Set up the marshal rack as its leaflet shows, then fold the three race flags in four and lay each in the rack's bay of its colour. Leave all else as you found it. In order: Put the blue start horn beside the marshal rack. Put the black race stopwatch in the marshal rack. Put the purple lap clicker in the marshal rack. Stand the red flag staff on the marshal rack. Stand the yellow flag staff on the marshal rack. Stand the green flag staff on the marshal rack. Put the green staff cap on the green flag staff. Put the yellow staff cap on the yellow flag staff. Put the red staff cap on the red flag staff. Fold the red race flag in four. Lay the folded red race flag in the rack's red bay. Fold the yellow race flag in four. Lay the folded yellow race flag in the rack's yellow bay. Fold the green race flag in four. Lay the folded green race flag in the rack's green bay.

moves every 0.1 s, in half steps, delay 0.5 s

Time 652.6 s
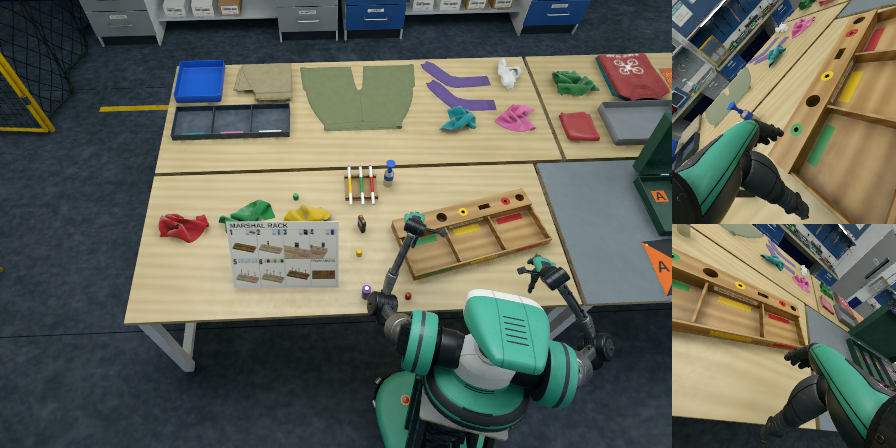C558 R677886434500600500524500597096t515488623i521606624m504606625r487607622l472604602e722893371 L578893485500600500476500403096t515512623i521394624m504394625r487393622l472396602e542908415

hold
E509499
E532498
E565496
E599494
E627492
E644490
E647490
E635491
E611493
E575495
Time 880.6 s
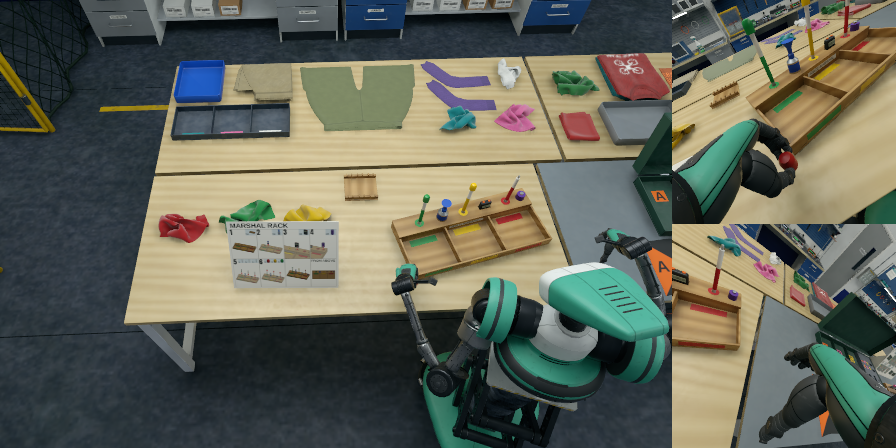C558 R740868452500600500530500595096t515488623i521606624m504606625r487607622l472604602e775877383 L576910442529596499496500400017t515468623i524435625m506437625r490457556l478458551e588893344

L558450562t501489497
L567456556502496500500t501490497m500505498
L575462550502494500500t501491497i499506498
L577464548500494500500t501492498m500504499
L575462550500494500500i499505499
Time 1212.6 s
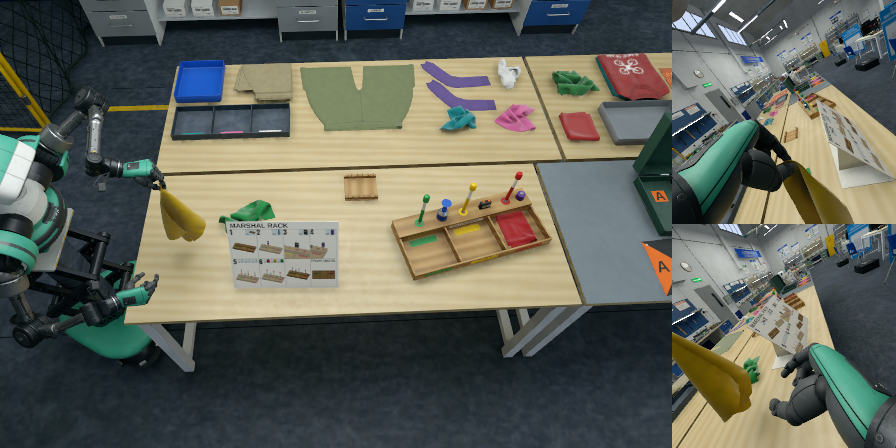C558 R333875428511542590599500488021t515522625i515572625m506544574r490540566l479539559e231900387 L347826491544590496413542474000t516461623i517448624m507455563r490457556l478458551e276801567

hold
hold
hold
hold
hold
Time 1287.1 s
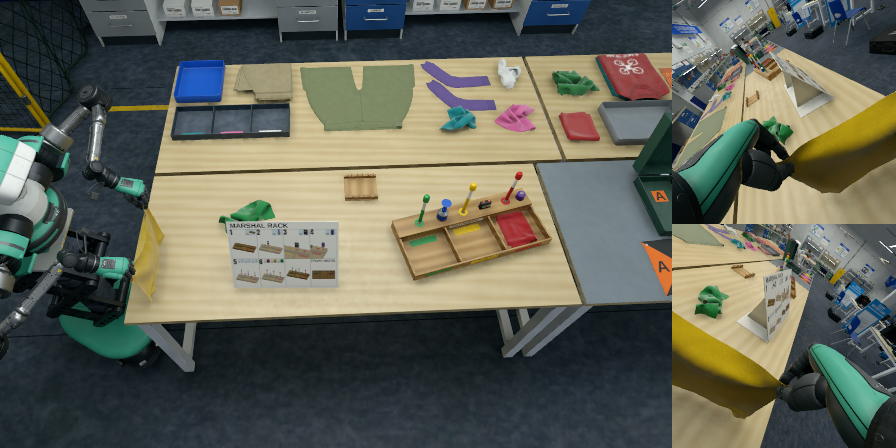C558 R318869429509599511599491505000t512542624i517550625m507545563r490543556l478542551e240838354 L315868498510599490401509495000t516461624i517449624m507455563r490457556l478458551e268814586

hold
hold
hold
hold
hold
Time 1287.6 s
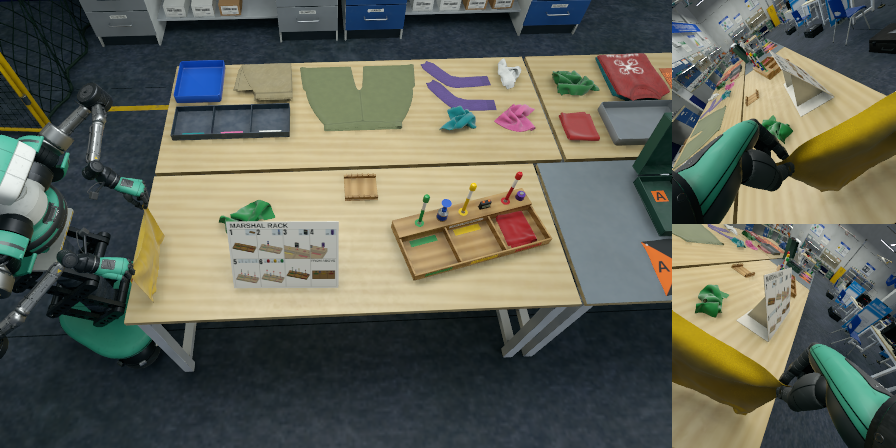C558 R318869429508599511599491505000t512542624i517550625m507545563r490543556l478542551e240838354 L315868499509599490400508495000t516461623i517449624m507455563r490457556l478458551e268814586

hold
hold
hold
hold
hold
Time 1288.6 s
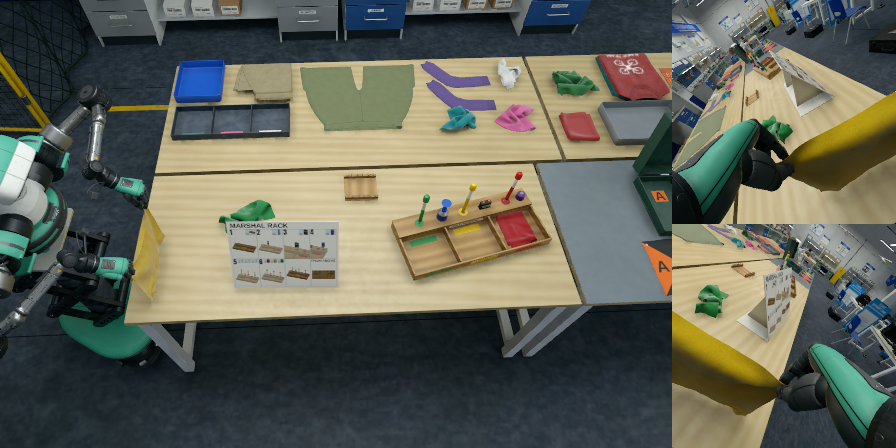C558 R318869429508599511599491505000t512542624i517550625m507545563r490543556l478542551e240838354 L315868499509599490400508495000t517461623i517449624m507455563r490457556l478458551e268814586

R500500500 L500500500
R506510500500500502500 L506510500
R512520501500500504500 L512520501500500504500
R518526499500500506500 L516526501
R520524499500500506500 L520526503500500506500
R528516501 L528516503
R536506502500500504500 L536508504500500504500
R542502502500500504500 L540502504500500504500
R542500502500500504500e537504514 L542500502500500506500
R542500502498500504500 L544500502500500506500
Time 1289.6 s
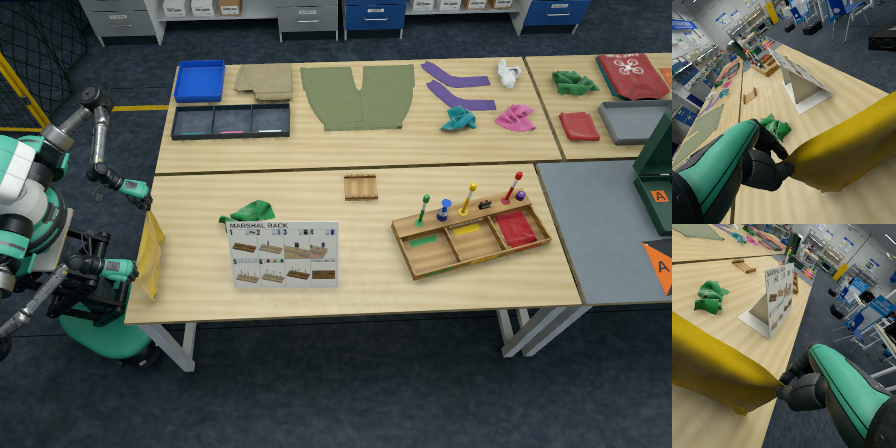C558 R321873429505599511600494505000t512542624i517550625m507545563r490543556l478542551e242839354 L317872499507599490400506495000t517461624i517449624m507455563r490457556l478458551e269816586

R542502502498500504500 L544502502
R538516502 L540514504498500502500e511504488
R536528502 L536528504
R534536502 L536536502
R534538502 L536538500
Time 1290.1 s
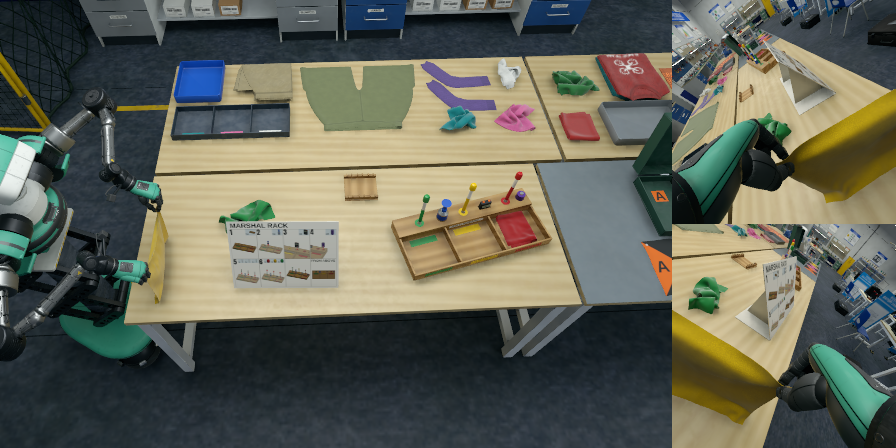C558 R330875429501599511600498505000t512542624i517550625m507545563r490543556l478542551e250841357 L327874499502599490400501495000t517461623i517449624m507455563r490457556l478458551e272818584

R536538502 L536536502
R536538502 L534538502
R536536502 L536538502
R534536502 L536536502
R536536502 L536536504e515512483
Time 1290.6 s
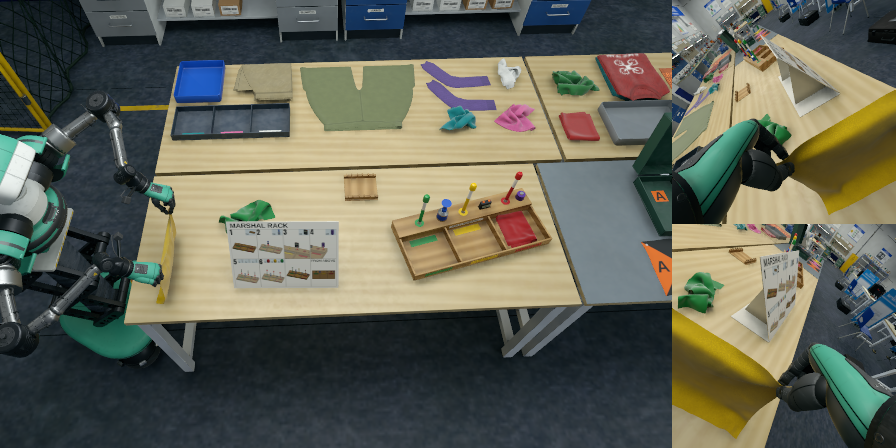C558 R340881430499600510600500505000t512542624i517550625m507545563r490543556l478542551e258844360 L337879500500599489400499496000t517461623i517449624m507455563r490457556l478458551e275820582

R534536500 L536536502
R534538502 L534536504
R534538502 L534536504
R536536504 L534536504
R534534502 L534536502
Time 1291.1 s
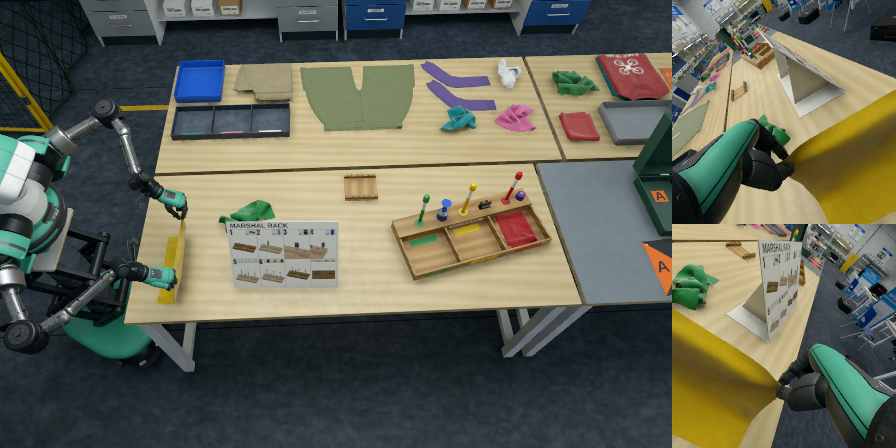C558 R349890430499600510600500505000t512542624i517550625m507545563r490543556l478542551e263848364 L346889500500599489400499495000t517461623i517449624m507455563r490457556l478458551e279825578

R534534502 L534536500
R530532501e519506517 L534532500
R520520501 L522522501
hold
hold
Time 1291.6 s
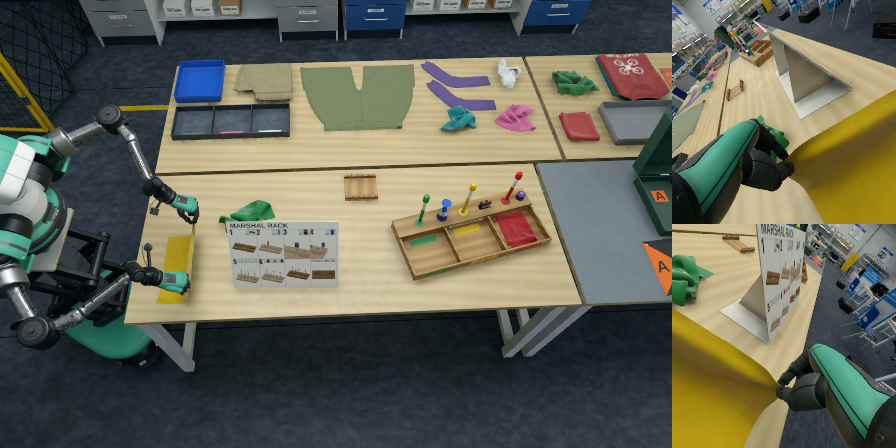C558 R358900431499600510600500505000t512542624i517550625m507545563r490543556l478542551e268852368 L355899501500599489400499496000t517461623i517449624m507455563r490457556l478458551e282829574

hold
hold
hold
hold
hold
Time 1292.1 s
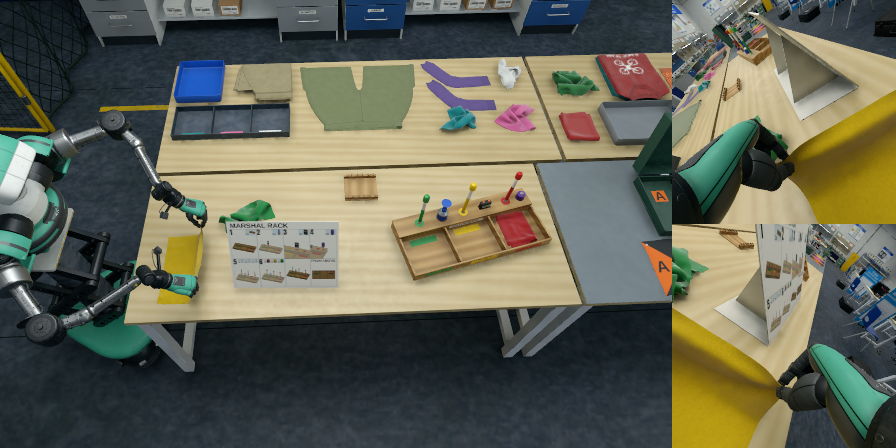C558 R363905431500600510600500505000t512542624i517550625m507545563r490543556l478542551e272854372 L360904501500599489400500495000t517461623i517449624m507455563r490457556l478458551e285833571

hold
hold
hold
hold
hold
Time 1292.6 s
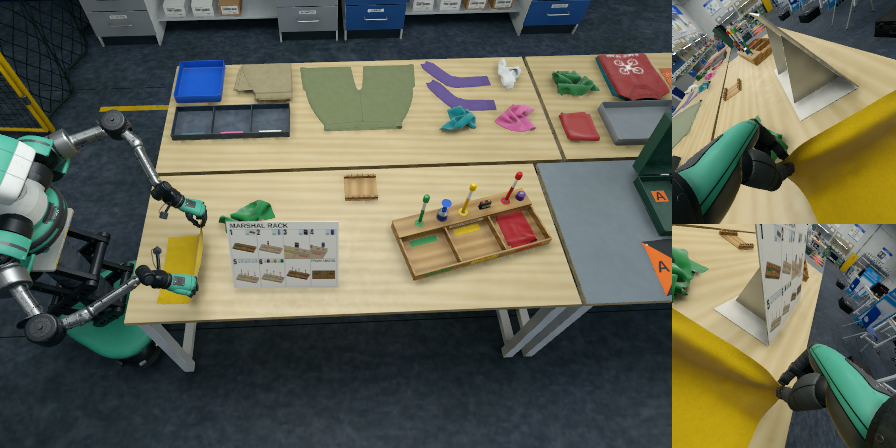C558 R363905431500600510600500505000t512542624i517550625m507545563r490543556l478542551e272854371 L360904501500599489400500495000t517461623i517449624m507455563r490457556l478458551e285833571

hold
hold
hold
hold
hold
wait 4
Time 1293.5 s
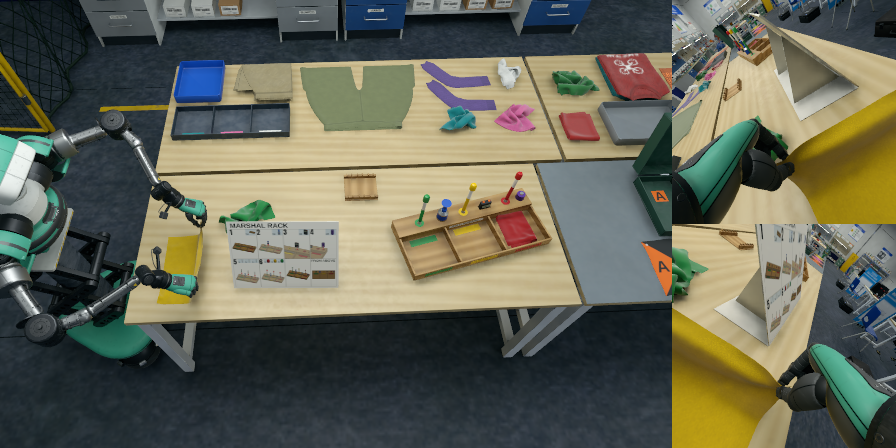C558 R363905431500600510600500505000t512542624i517550625m507545563r490543556l478542551e272854371 L360904501500599489400500495000t517461623i517449624m507455563r490457556l478458551e285833571

hold
hold
hold
hold
hold
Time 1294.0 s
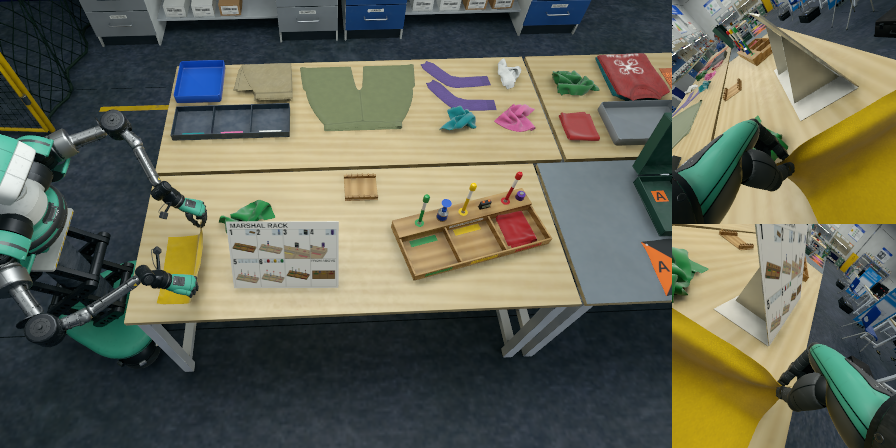C558 R363905431500600510600500505000t512542624i517550625m507545563r490543556l478542551e272854371 L360904501500599489400500495000t517461623i517449624m507455563r490457556l478458551e285833571

hold
hold
hold
hold
hold
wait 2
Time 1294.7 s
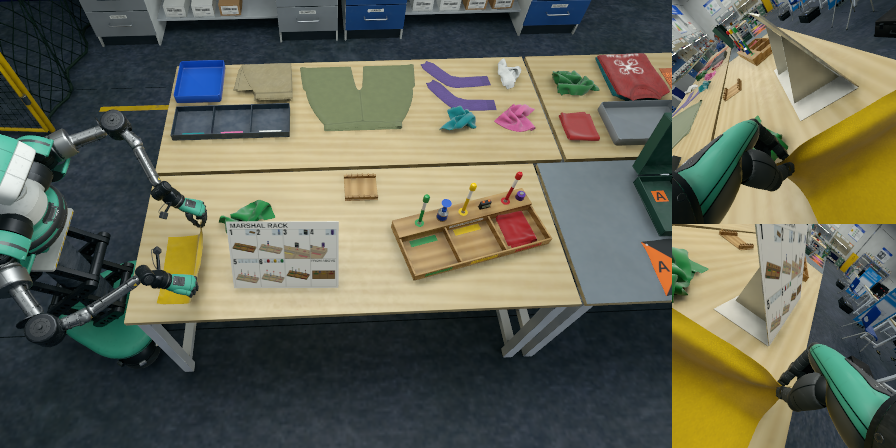C558 R363905431500600510600500505000t512542624i517550625m507545563r490543556l478542551e272854371 L360904501500599489400500495000t517461623i517449624m507455563r490457556l478458551e285833571

hold
hold
hold
hold
hold
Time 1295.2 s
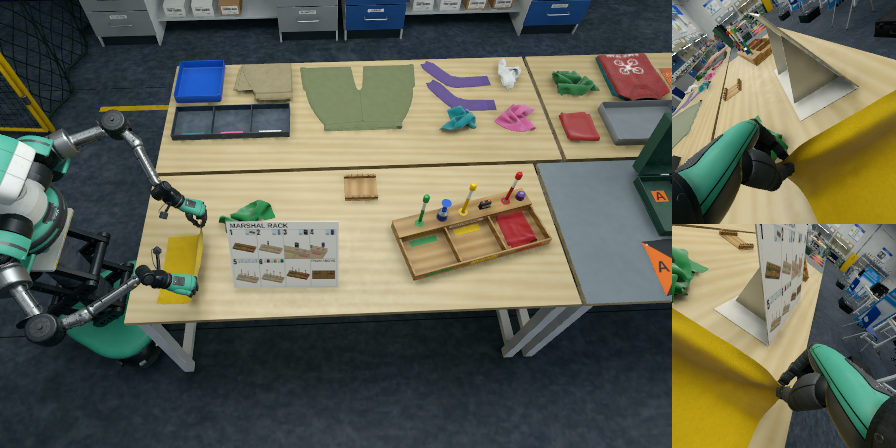C558 R363905431500600510600500505000t512542624i517550625m507545563r490543556l478542551e272854371 L360904501500599489400500495000t517461623i517449624m507455563r490457556l478458551e285833571

hold
hold
hold
hold
hold
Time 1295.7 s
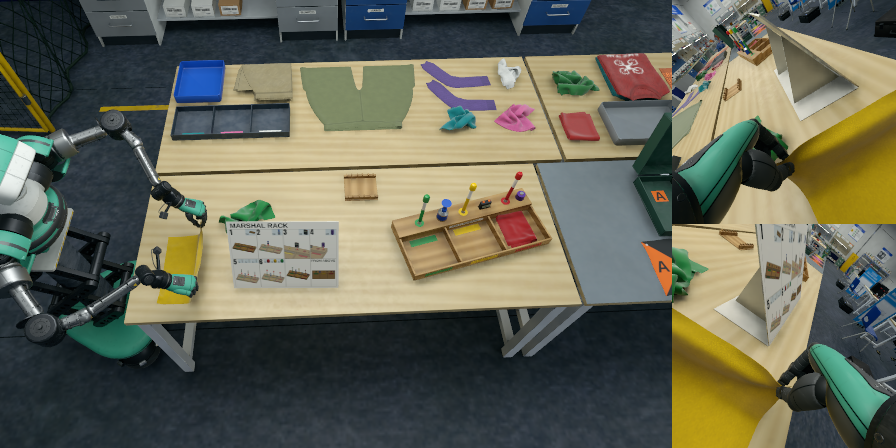C558 R363905431500600510600500505000t512542624i517550625m507545563r490543556l478542551e272854371 L360904501500599489400500495000t517461623i517449624m507455563r490457556l478458551e285833571

hold
hold
hold
hold
hold
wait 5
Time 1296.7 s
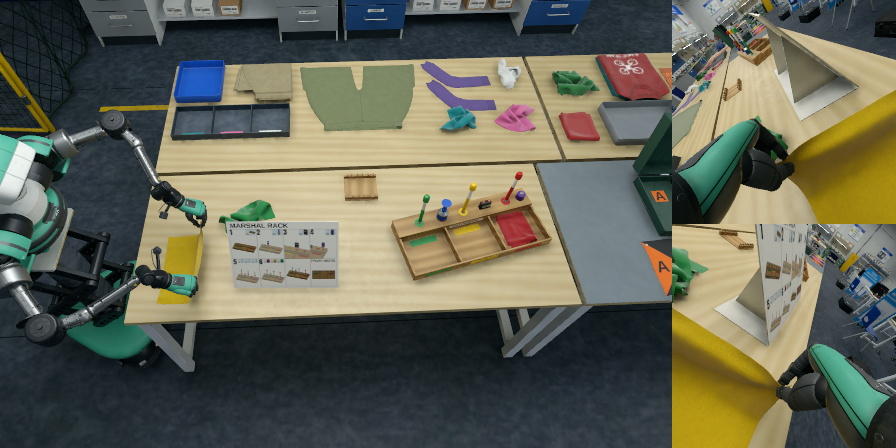C558 R363905431500600510600500505000t512542624i517550625m507545563r490543556l478542551e272854371 L360904501500599489400500495000t517461623i517449624m507455563r490457556l478458551e285833571

hold
hold
hold
hold
hold
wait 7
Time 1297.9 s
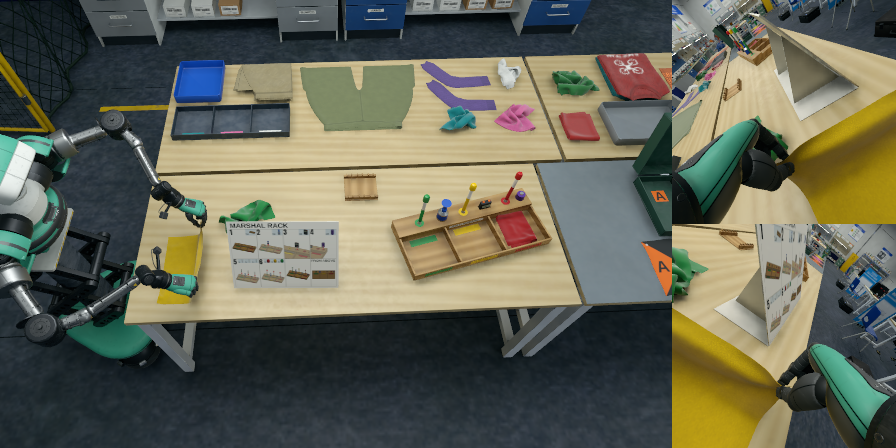C558 R363905431500600510600500505000t512542624i517550625m507545563r490543556l478542551e272854371 L360904501500599489400500495000t517461623i517449624m507455563r490457556l478458551e285833571

hold
hold
hold
hold
hold
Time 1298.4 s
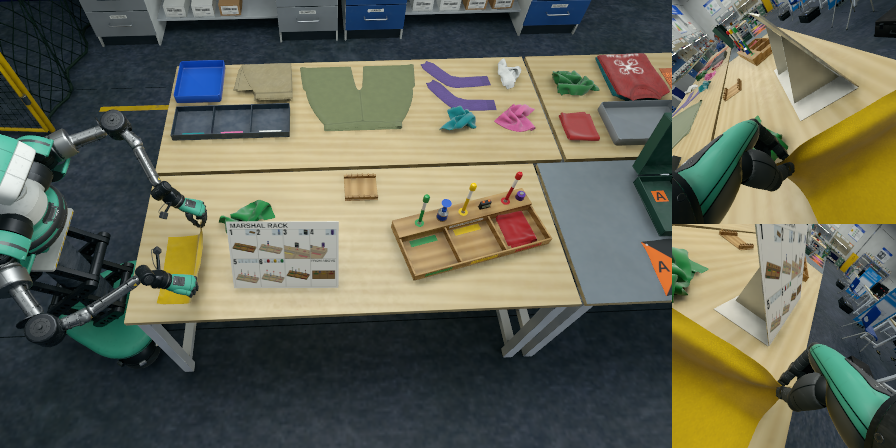C558 R363905431500600510600500505000t512542624i517550625m507545563r490543556l478542551e272854371 L360904501500599489400500495000t517461623i517449624m507455563r490457556l478458551e285833571

hold
hold
hold
hold
hold
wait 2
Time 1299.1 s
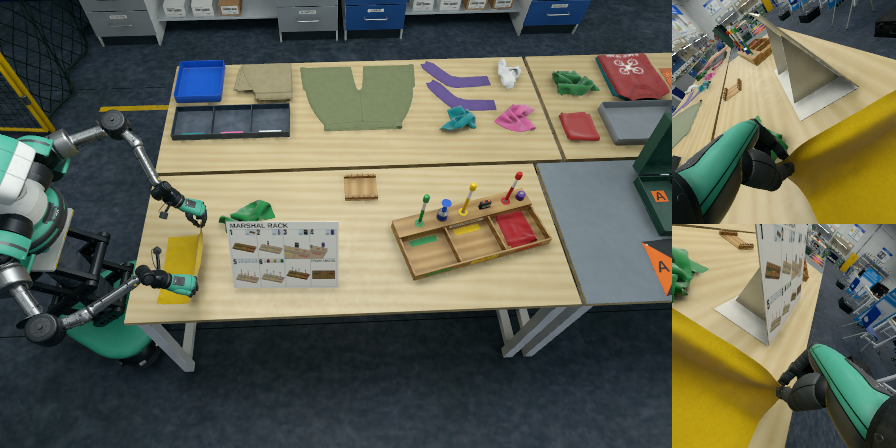C558 R363905431500600510600500505000t512542624i517550625m507545563r490543556l478542551e272854371 L360904501500599489400500495000t517461623i517449624m507455563r490457556l478458551e285833571

hold
hold
hold
hold
hold
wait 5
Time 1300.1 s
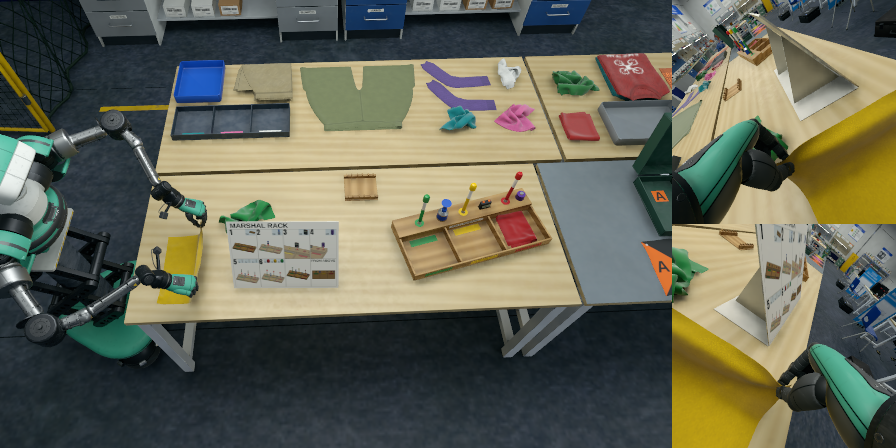C558 R363905431500600510600500505000t512542624i517550625m507545563r490543556l478542551e272854371 L360904501500599489400500495000t517461623i517449624m507455563r490457556l478458551e285833571

R476500499500500494500 L474502499502500492500
R452502498501500486500 L450504498503500484500e485494525
R434504497501500480500 L434506497501500480500e481496531
R436506497501500480500 L434504497501500480500
R446514498503500480500 L442514497501500482500
R456520498503500482500 L454524500501500482500
R462522498501500482500 L462528498501500482500
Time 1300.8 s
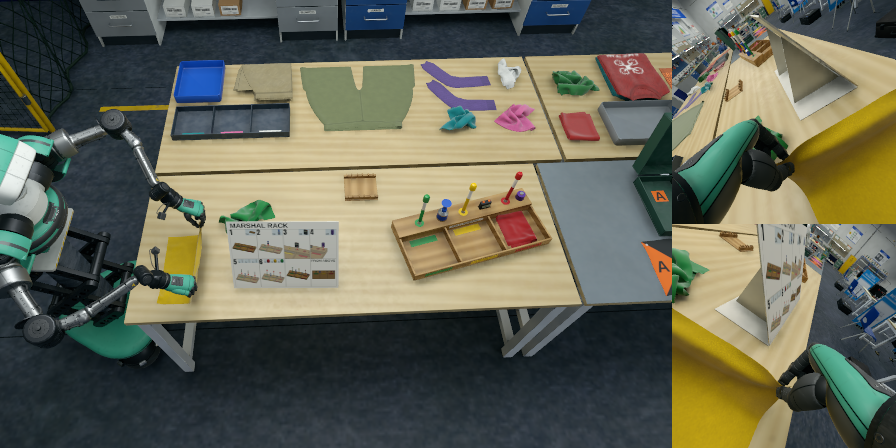C558 R361906431502599510600497505000t512542624i517550625m507545563r490543556l478542551e271854370 L357905501504599490400503496000t517461623i517449624m507455563r490457556l478458551e284833572

R462522498501500480500 L464524496501500480500
R460524496501500480500 L462524498501500480500e498524502
R460524496501500480500 L460526500501498480500e500524500
R466524498501500480500 L462526498501498480500
R470526499501500480500 L466526496501500480500
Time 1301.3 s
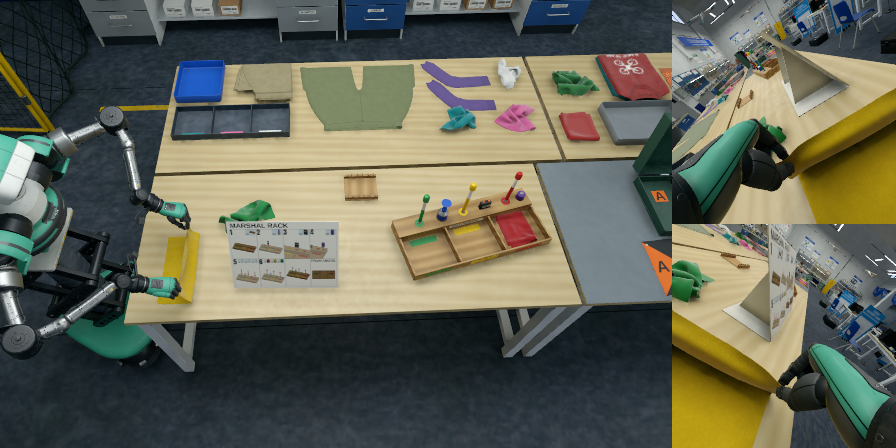C558 R347908430520597511598480505000t512541624i517550625m507545563r490543556l478542551e257853362 L344908500521597490402520495000t517461624i517449624m507455563r490457556l478458551e280835578

R472526499501500480500 L470526499501500480500
R470526499501500480500 L470526499501500480500
R470524499501500480500i507465478 L468528499501500480500
R472522499501500480500 L468526499501500480500
R476522499501500482500 L472526499501500482500
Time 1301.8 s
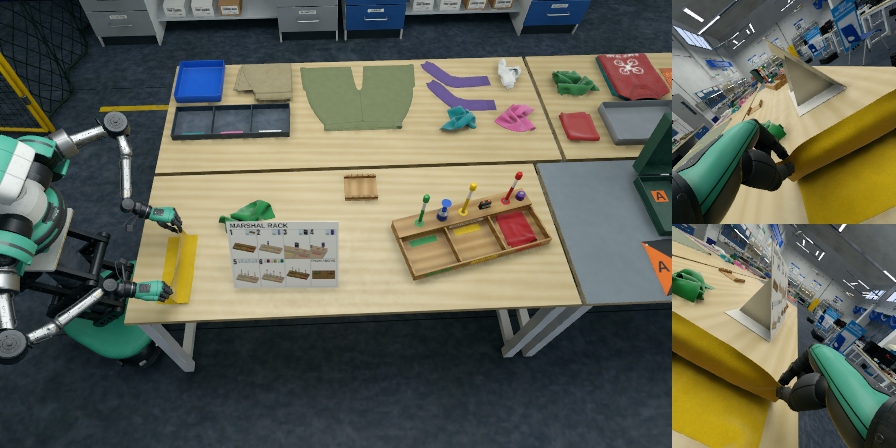C558 R339914430537592512593463504000t512541624i517550625m507545563r490543556l478542551e249854358 L335914500538592491407537495000t516461624i517449624m507455563r490457556l478458551e280842579

R480522499501500484500 L478524499501500484500
R482522501501500486500 L480526499503500486500e494540492
R482520501501500486500 L480524499501500486500e490542494
R488512501 L486516499e492528496
R496504500 L494504500500500496500
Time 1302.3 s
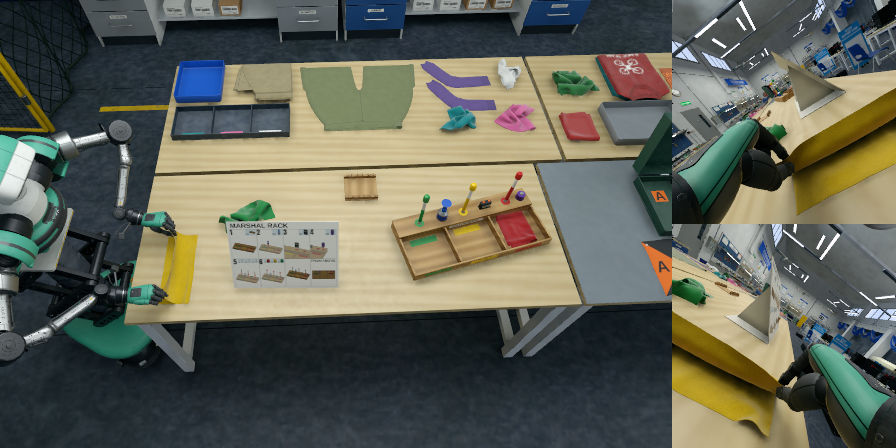C558 R332920429552585512585447504000t512541624i517550625m507545563r490543556l478542551e244857357 L328920499553584492415553496000t516461624i517449624m507455563r490457556l478458551e280851577

hold
hold
hold
hold
hold
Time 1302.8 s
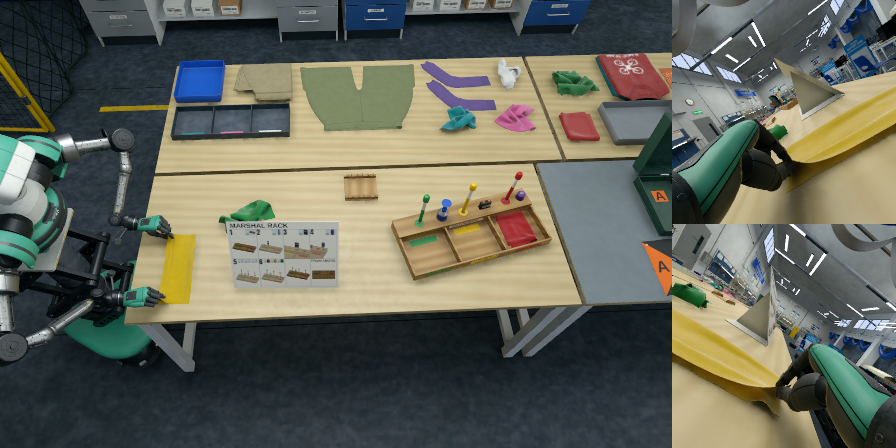C558 R328924430560579513579439504000t512541624i517550625m507545563r490543556l478542551e242860358 L324925499562578492421561496000t516461624i517449624m507455563r490457556l478458551e278860575

R500500500500500498500
hold
L500500500
hold
hold
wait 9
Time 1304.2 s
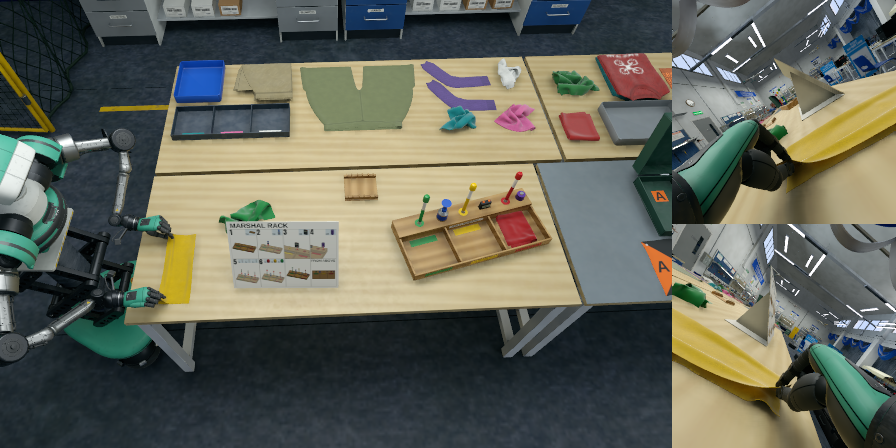C558 R329925429561578513579438504000t512541624i517550625m507545563r490543556l478542551e242861358 L324925499562578492421561496000t516461624i517449624m507455563r490457556l478458551e278860575

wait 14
R496502500 L496502500
R492506498 L492506500
R488510497 L490510500
R490510498 L490508500
R494508500 L494504500
hold
hold
hold
R498496500t508537480 L500498502t503466482
R498494500t506529486i505473485m500499503r500499502l500499501 L500496502t502474488i504523488m500500502r500501502l500501501
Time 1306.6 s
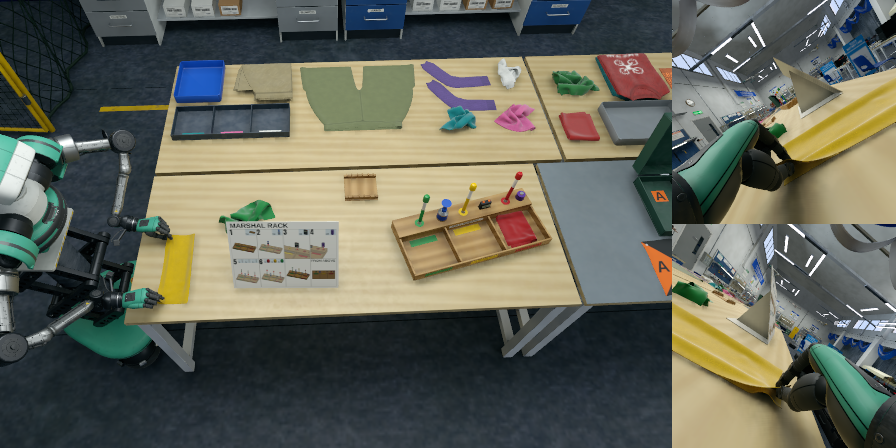C558 R327926429561578513579438504000t512541624i517550625m507545563r490543556l478542551e242861358 L322927499561578492421561496000t516461624i517449624m507455563r490457556l478458551e278861575

R498492500t504509496i501494496m500499506r500499503l501499503 L500492500t500493497i501504498m500500504r500502507l501502505
R498492500t503492500i498510500m500499510r500498508l501498507 L498492500t499506500i499491501m500503508r500502506
R492494500t503490500i498513500m500500509r500499505l500499505 L490494500t499508501i498488501m500501509l501502507
R484496499t504489500i498513500l500499503 L480498499t498509501i497488501r500500502l500501504e492512506
R476500499t501494501i499507501r500500502l500500502 L476500497t499505501i498495501r500500502e486518507
R476500499t500499500i500501500 L478498499t500501500i500499500m500500501r500500502l500500501e486518509
R478500499r500500502 L480496499i500501500r500500502
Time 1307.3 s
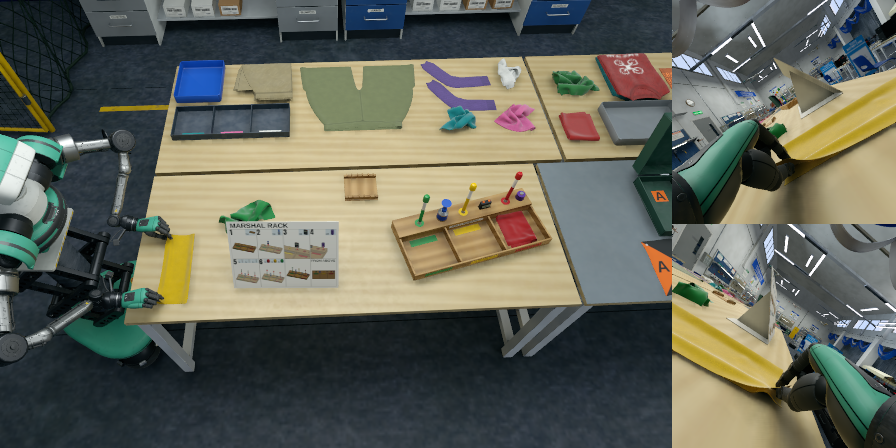C558 R326926429561578513579438504000t512541624i517551625m507544565r490542557l478541552e242861358 L322927499562578492421561496000t516461624i517448624m507455565r490459558l478459553e278861575

R478500499t499500500i500499500r500500502l500500502 L478498499t500501500r500500502
R482488497500498504500t500499500 L482486499500500504500t500501500
R486478497500500508500t500498500i500501500r500499501 L484476499500500508500t500502500i500499500
R490468500500500510500 L488470499500500510500t500501500
R490470502500500510500 L490472500500500508500
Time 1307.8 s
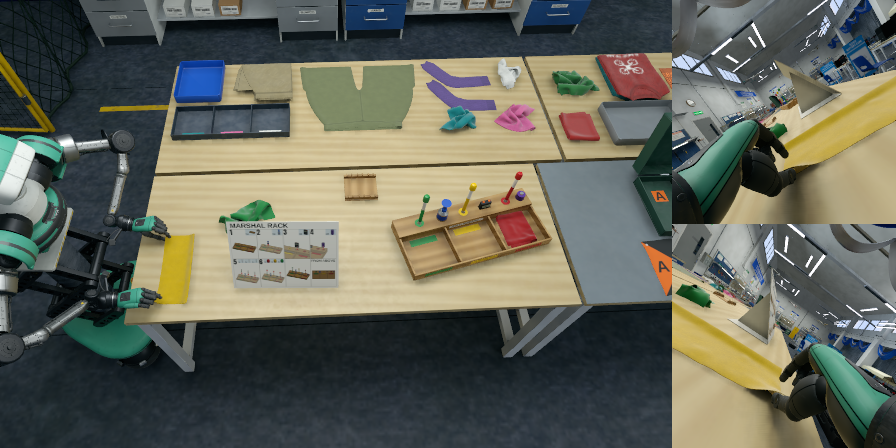C558 R322925429561578513579438504009t515530624i515564625m507544574r490541564l478539558e240859357 L318926499562578492421562496008t515469624i515437625m507456574r490459564l479461559e276864577

R494480500 L494480500500500506500
R498492500
hold
hold
R506488510504498508500t500499500i499502500 L508488504496502508500t500502500i500498500
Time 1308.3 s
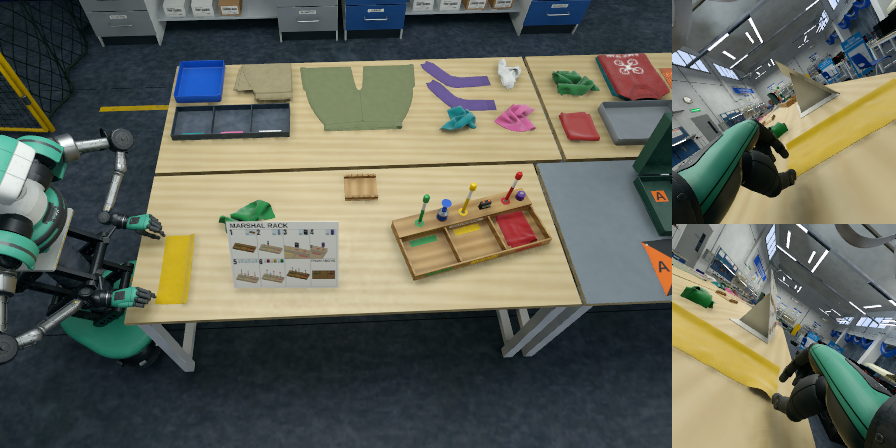C558 R318922429557581513581442504009t515529624i516563625m507544574r490540566l478539560e238854355 L313922498558581492419558496009t515471624i515437625m507457574r490459566l479461559e274863579

R509476520507496516500t500497500i499504500 L514476511491504516500t500503500i500497500e489462530
R511468527507496520500 L517468515489504520500t500503500i499496500
R511468527507496520500t500497500i500503500 L515470515491504520500t500502500
R511468525507496520500t500498500i500503500 L515470513491504520500t500503500i499497500
R511470525509494520500t500497500i500503500 L517468513489506520500i500497500
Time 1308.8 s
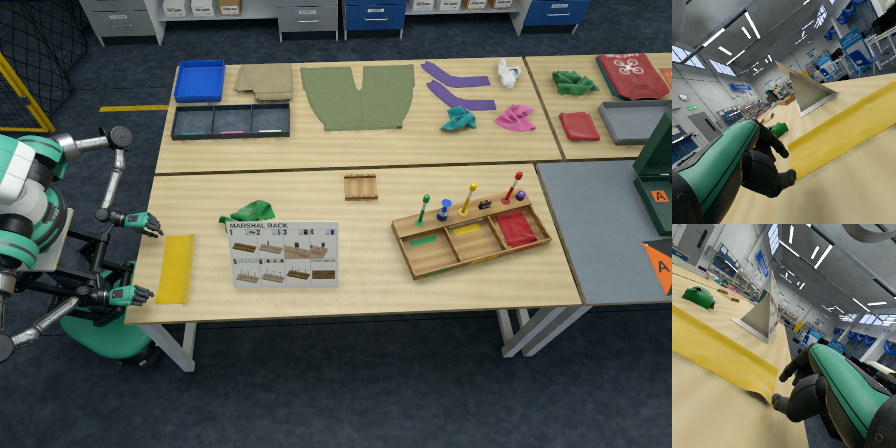C558 R317919429555582513583444504010t515529624i516564625m507544574r490540566l478539560e237852355 L312920498556583492417556496009t515471624i515436625m507457574r490459566l479461559e274862580

R517474533511496525500t500497500i500503500 L521472519487504521500t500504500i500496500
R524478541513496527500t500497500i500503500 L523476525485504523500t500502500i500498500
R528482547515496529500t501496500i500503500 L527478529483504525500t500504500i500497500
R528482549515496527500i500503500 L529478531483504527500e461460530
R526480551515498527500t500496500i500504500 L529480531483502527500t500504500i500496500e467462525
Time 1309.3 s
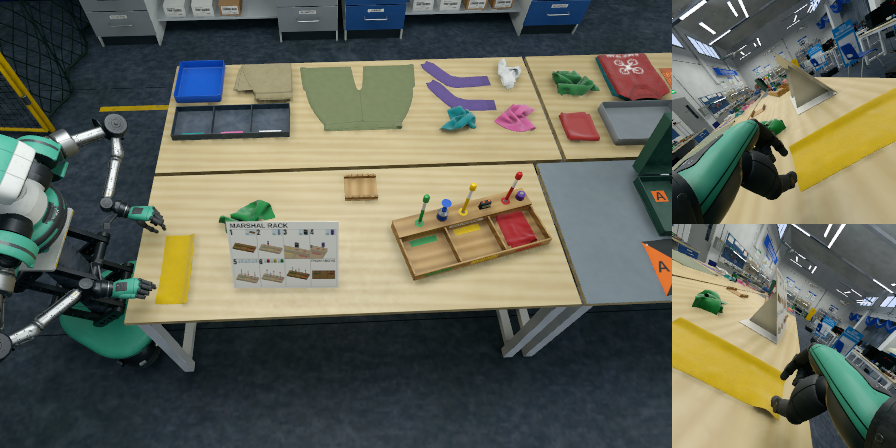C558 R319913435541589519590458504015t515526624i515568625m507544574r490540566l478539560e238849355 L316913501542589484409542495015t515474624i515432625m507457574r490459566l479461559e270852588

R524478549515498529500e555512523 L527480529483502525500i500498500
R524480549515498529500t500496500i500504500 L527484529483504527500t500504500i500496500
R522480545513496527500i500502500 L527484527483504525500
R513486531509498516500 L517488517487502515500
L506494508
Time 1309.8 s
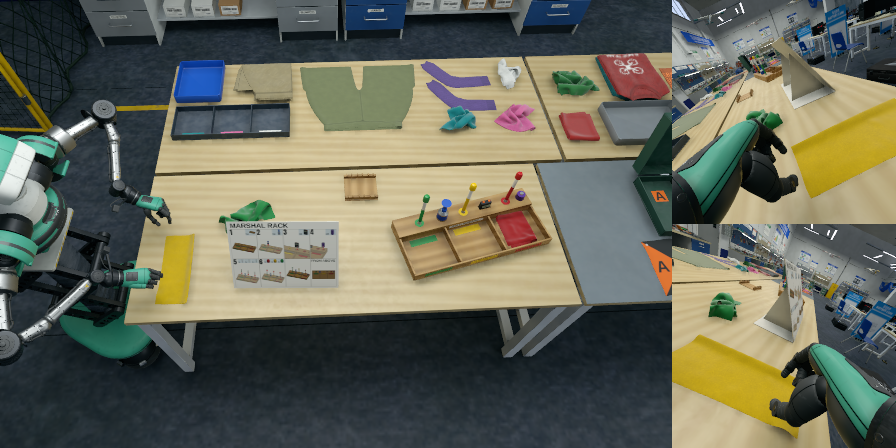C558 R324908445519593531598478504022t515521624i515573625m507544574r490540566l478539560e247853357 L321907507522593471402521494022t515479624i515428625m507457574r490459566l479461559e261843597

L498498500
R498500498500500500500
R500500500
hold
hold
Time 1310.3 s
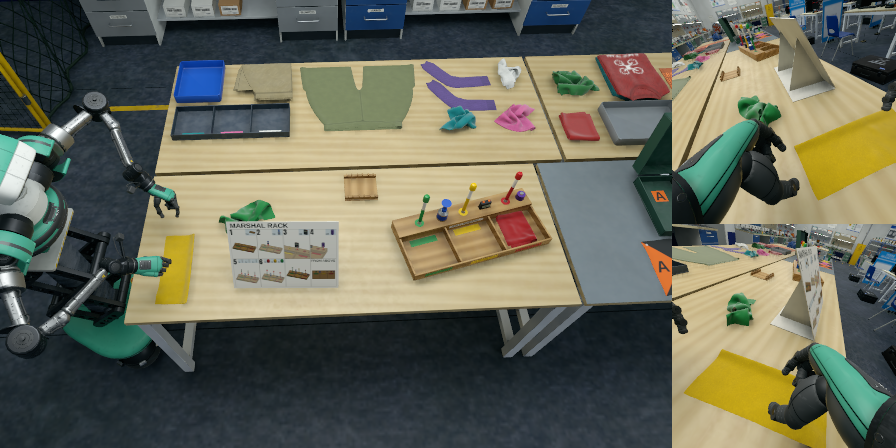C558 R329903457498591541600500505029t515517624i515577625m507544574r490540566l478539560e259856363 L327903513502590457400500495029t514483624i515423625m507457574r490459566l479461559e255837601

B499497502
B499493506
B498489509
B498485512
B497481515
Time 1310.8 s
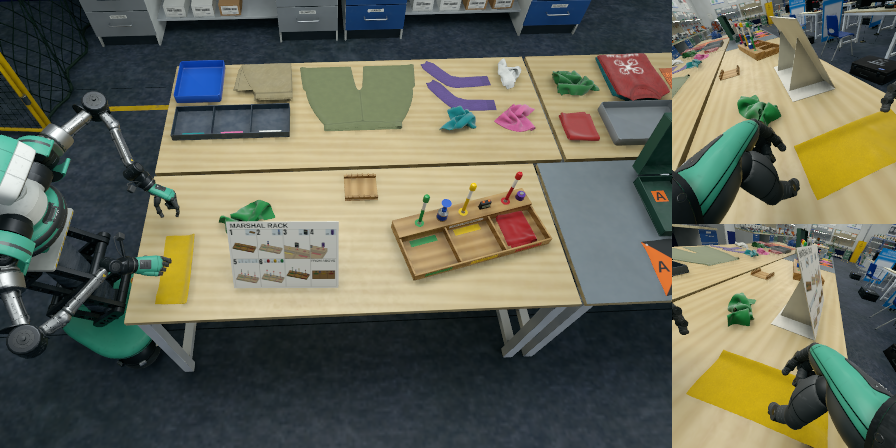C558 R329903457498591542600500505029t515516624i515577625m507544574r490540566l478539560e259856363 L327903513502590457400500495029t514484624i515423625m507457574r490459566l479461559e255837601

B496478518
B495474521
B495470524
B495467527
B494464529
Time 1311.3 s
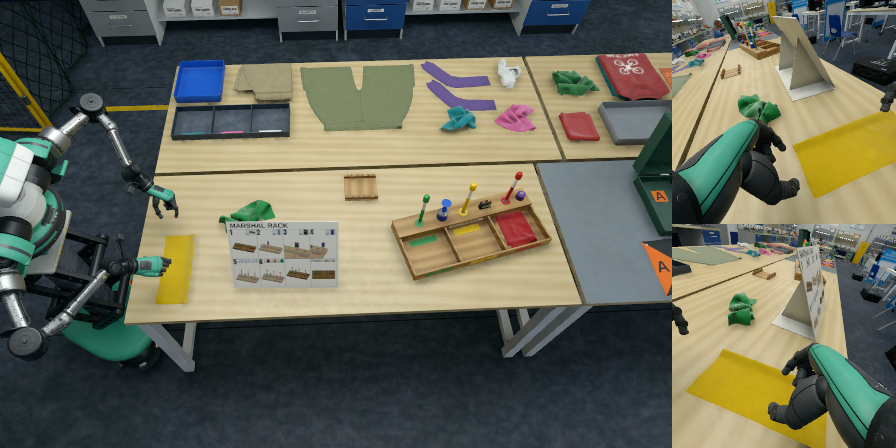C558 R329903456497591542600500507029t515516624i515577625m507544574r490540566l478539560e261856360 L325903511503590457400500493029t514484624i515423625m507457574r490459566l479461559e252837598

B494461532
B494457535
B493455537
B493452539
R500500498 B492450541
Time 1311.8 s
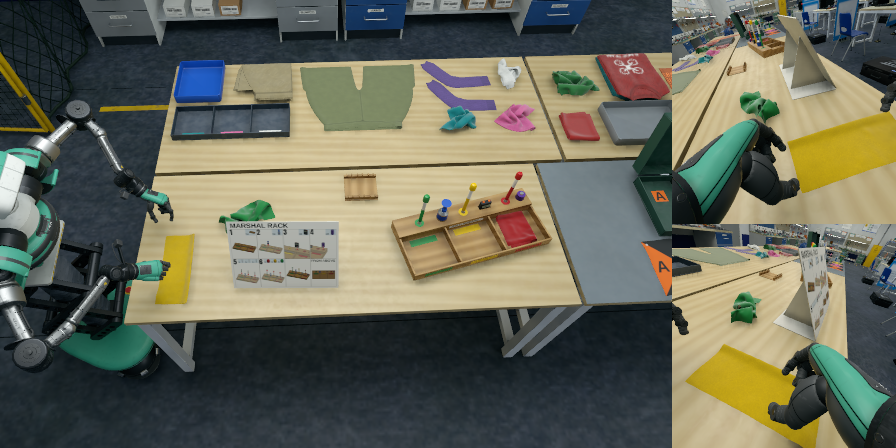C558 R329903451494591541599500515029t515516624i515577625m507544574r490540566l478539560e269856351 L321903506506590458401500485029t514484624i515423625m507457574r490459566l479461559e241837587

B492446543
B492445544
B492443546
B492441548
B492439549
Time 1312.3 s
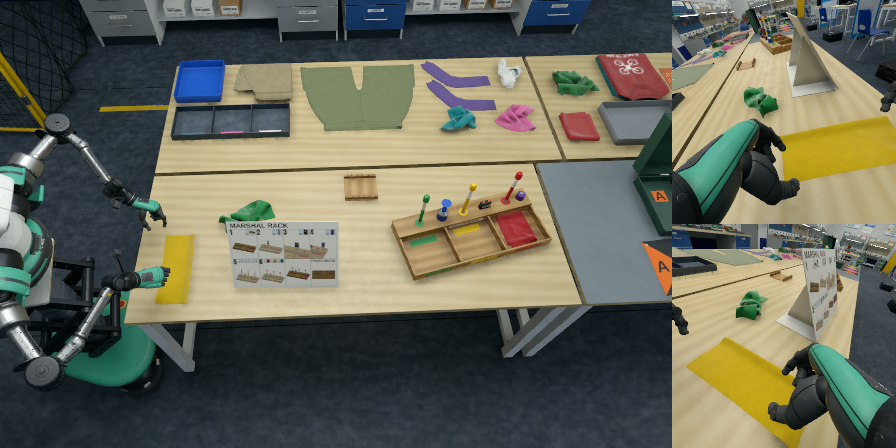C558 R330903444489591540596500527029t515516624i515577625m507544574r490540566l478539560e283856337 L315903497511590459404500473029t514484624i515423625m507457574r490459566l479461559e226837568

B492438550
B491438550
B491437551
B491436552
B491435553
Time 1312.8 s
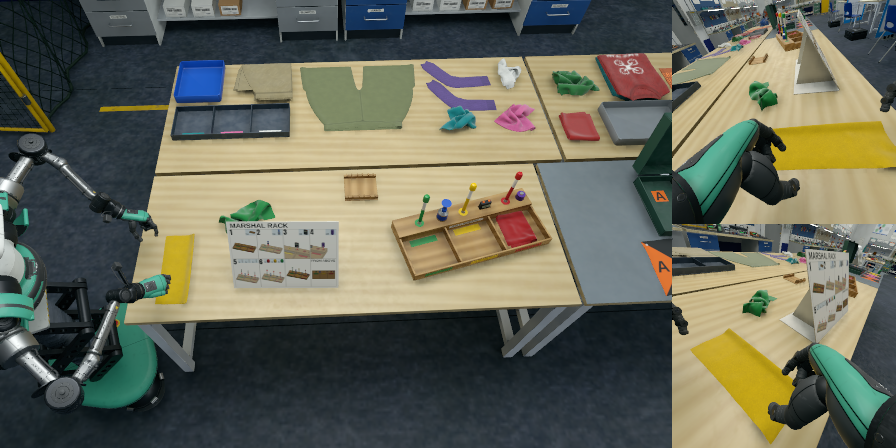C558 R333903434483591538591500542029t515516624i515577625m507544574r490540566l478539560e303856321 L310903485518590461409500458029t514484624i515423625m507457574r490459566l479461559e210837540

B491435552
B491436552
B491436552
B491437551
B491438550
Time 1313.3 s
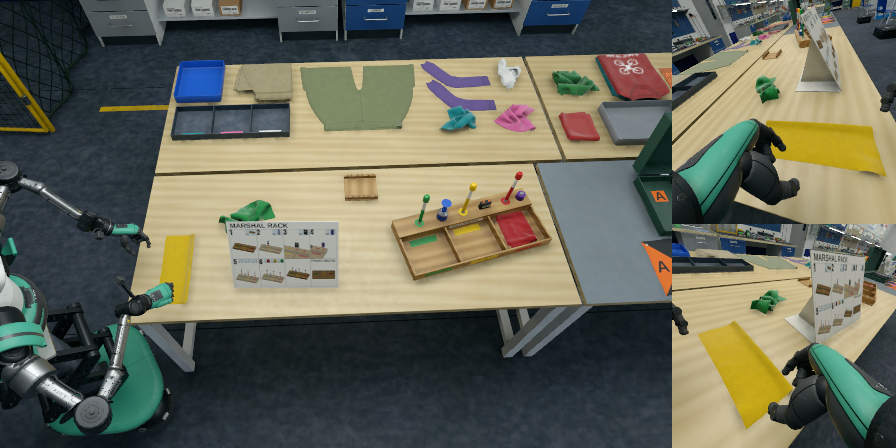C558 R337903425476591534582500557029t515516624i515577625m507544574r490540566l478539560e328856308 L306903470525590465418500443029t514484624i515423625m507457574r490459566l479461559e198837507

B492439549
B492440549
B492441547
B492443546
B492445544
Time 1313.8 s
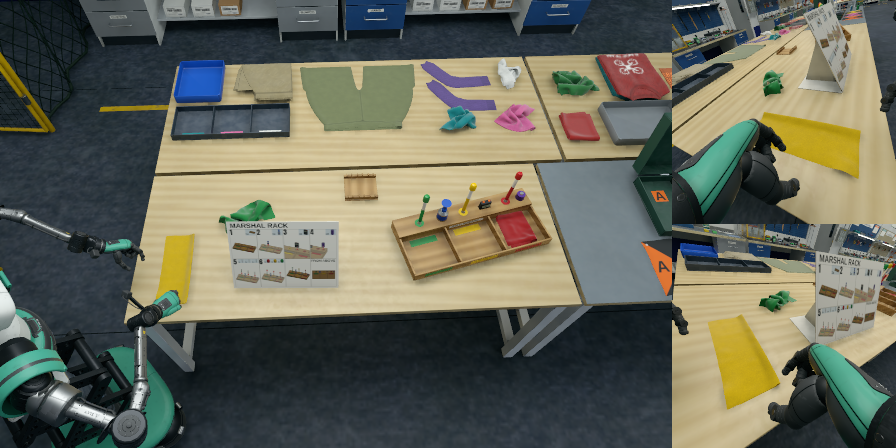C558 R344903415470591529570500571029t515516624i515577625m507544574r490540566l478539560e356856299 L304903455531590470430500429029t514484624i515423625m507457574r490459566l479461559e192837471

B492448543
B493451540
B493453538
B493455536
B493458534
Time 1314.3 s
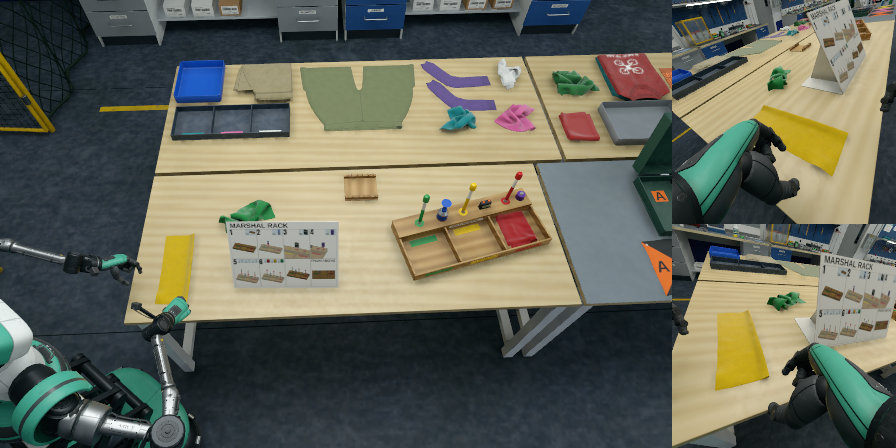C558 R352903408466591524557500582029t515516624i515577625m507544574r490540566l478539560e383856296 L306903440535590476443500418029t514484624i515423625m507457574r490459566l479461559e192837437

B494462531
B495465529
B495468526
B495471523
B496475520
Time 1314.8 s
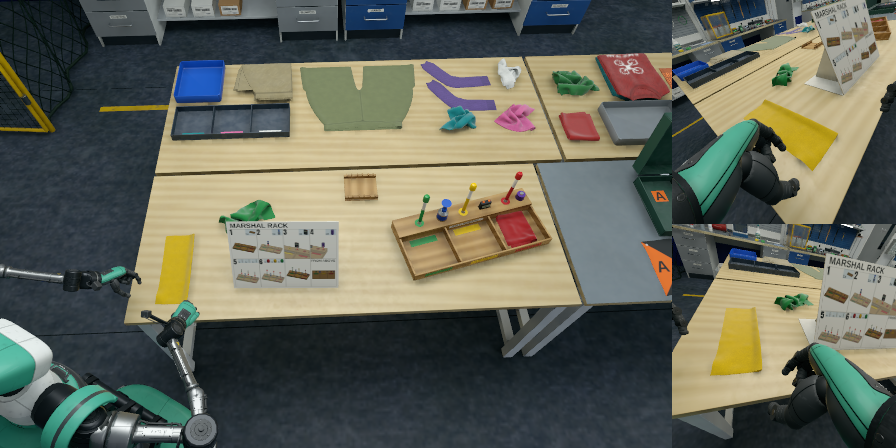C558 R359903403463591519545500589029t515516624i515577625m507544574r490540566l478539560e406856296 L309903429538590481455500411029t514484624i515423625m507457574r490459566l479461559e197837410

B497479517
B497483514
B497486511
B498490508
B499494505
